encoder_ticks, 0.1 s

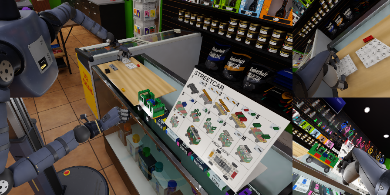R joints -2 35 -50 114 -93 -31 113, 452 -49 73, 78 37 -50, 45 21 87, 0, tips 21 44 80, 18 47 124, 6 43 74, -10 40 66, -22 39 60. L joints 54 94 -97 78 74 -14 38, 381 699 11, 0 0 -100, -85 -52 0, 30, tips 16 -16 107, 16 -78 108, 6 -44 68, -10 -40 61, -21 -40 55. Torso joints 865. Base. Camera 511 -748 674, 2 82 -58, 100 -3 0
2027,2446,1475,3341,989,1690,3329,0,21,44,80,18,47,124,6,43,74,-10,40,66,-22,39,60,2665,3112,945,2939,2887,1888,2477,30,16,-16,107,16,-78,108,6,-44,68,-10,-40,61,-21,-40,55,865,0,0,2048

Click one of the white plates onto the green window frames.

2028,2445,1475,3341,991,1691,3327,0,21,45,80,17,46,124,6,43,74,-10,40,66,-22,39,60,2664,3109,944,2936,2892,1889,2472,27,16,-19,107,16,-77,108,6,-44,66,-10,-41,60,-21,-40,54,865,0,0,2048
